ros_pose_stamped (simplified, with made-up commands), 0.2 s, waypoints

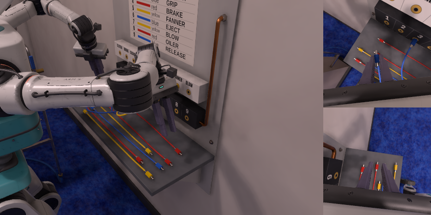R 468 -341 147, 4 -38 -92, -100 -1 -3, 26. L 456 135 178, 28 24 -93, 64 -77 0, 14. Camera 7 -901 687, 52 67 -53, 80 -61 1
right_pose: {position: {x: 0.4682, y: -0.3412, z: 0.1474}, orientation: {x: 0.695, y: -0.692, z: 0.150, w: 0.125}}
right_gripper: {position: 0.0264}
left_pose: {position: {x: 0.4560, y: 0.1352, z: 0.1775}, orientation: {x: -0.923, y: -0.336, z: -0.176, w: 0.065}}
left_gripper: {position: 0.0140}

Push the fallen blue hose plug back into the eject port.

right_pose: {position: {x: 0.4682, y: -0.3412, z: 0.1474}, orientation: {x: 0.695, y: -0.692, z: 0.150, w: 0.124}}
left_pose: {position: {x: 0.4628, y: 0.1167, z: 0.2037}, orientation: {x: -0.940, y: -0.284, z: -0.180, w: 0.054}}
left_gripper: {position: 0.0003}
